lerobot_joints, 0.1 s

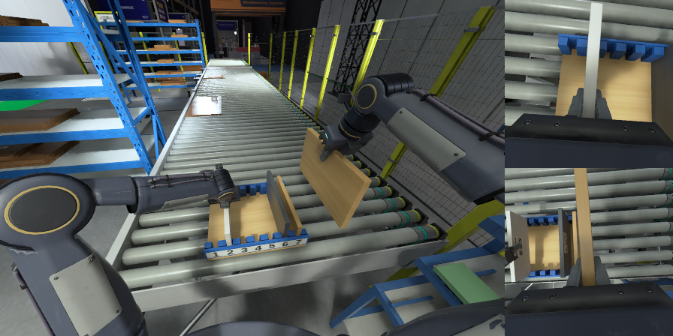R joints 14 8 35 74 -27 81 5, 492 -230 551, 42 7 -91, 18 -98 0, 18. L joints -5 27 24 105 -64 50 72, 521 106 318, 49 7 -87, 15 -99 0, 18. Torso joints 528. Base. Head 0 37. Camera 60 -1 836, 80 0 -61, 0 -100 0
{"right_j1.pos": 14.0, "right_j2.pos": 8.1, "right_j3.pos": 35.1, "right_j4.pos": 73.7, "right_j5.pos": -26.8, "right_j6.pos": 80.8, "right_j7.pos": 5.3, "right_grip.pos": 16, "left_j1.pos": -5.2, "left_j2.pos": 27.0, "left_j3.pos": 24.4, "left_j4.pos": 104.8, "left_j5.pos": -63.6, "left_j6.pos": 50.4, "left_j7.pos": 72.3, "left_grip.pos": 16, "t1.pos": 528.3, "forward.pos": 0.0, "left.pos": 0.0, "turn_left.pos": 0.0, "pan.pos": 0.1, "tilt.pos": 37.2}

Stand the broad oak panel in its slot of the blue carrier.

{"right_j1.pos": 14.0, "right_j2.pos": 8.0, "right_j3.pos": 35.2, "right_j4.pos": 73.5, "right_j5.pos": -26.8, "right_j6.pos": 81.0, "right_j7.pos": 5.3, "right_grip.pos": 0, "left_j1.pos": -4.8, "left_j2.pos": 28.5, "left_j3.pos": 24.4, "left_j4.pos": 103.9, "left_j5.pos": -62.2, "left_j6.pos": 51.0, "left_j7.pos": 70.9, "left_grip.pos": 0, "t1.pos": 528.6, "forward.pos": 0.1, "left.pos": 0.1, "turn_left.pos": 0.0, "pan.pos": 0.1, "tilt.pos": 37.2}
